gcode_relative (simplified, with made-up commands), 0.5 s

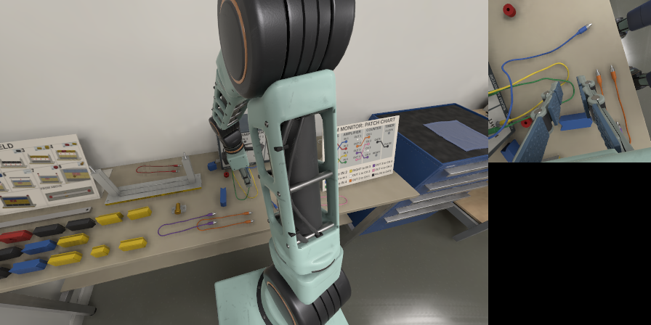R 421 -6 157, -2 -26 -97, -100 10 0, 28. Base. Head -14 46. Camera -1 115 707, 67 -17 -72, -25 -97 0

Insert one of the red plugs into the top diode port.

M100 (base) 13.1 88.0 -0.1
